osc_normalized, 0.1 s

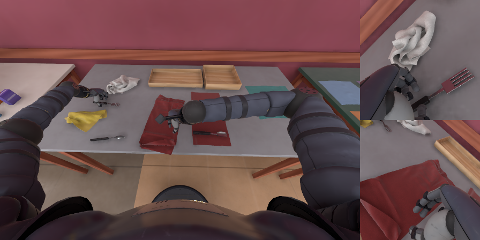R 422 32 102, -14 13 -98, 93 35 -9, 23, tips 15 28 124, 24 66 126, 6 66 125, -10 40 66, -21 39 59. L 677 493 9, -1 -1 -100, -99 16 0, 14, tips 17 -26 106, 17 -68 107, 6 -43 75, -10 -40 66, -21 -39 59. Base. Head 0 54. Camera 123 0 584, 58 0 -81, 0 -100 0

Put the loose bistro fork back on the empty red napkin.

[0.000, 0.000, 0.000, 0.000, 0.000, 0.000, 0.53, 0.000, 0.000, 0.000, 0.000, 0.000, 0.000, 0.000, 0.000, 0.000, 0.000, 0.000, 0.000, 0.000, 0.000, 0.000, 0.001, 0.004, -0.023, 0.000, 0.000, 0.000, 0.70, 0.000, 0.000, 0.000, 0.000, 0.000, 0.000, 0.000, 0.000, 0.000, 0.000, 0.000, 0.000, 0.000, 0.000, 0.000, 0.000, 0.000, 0.000, 0.000, 0.000]
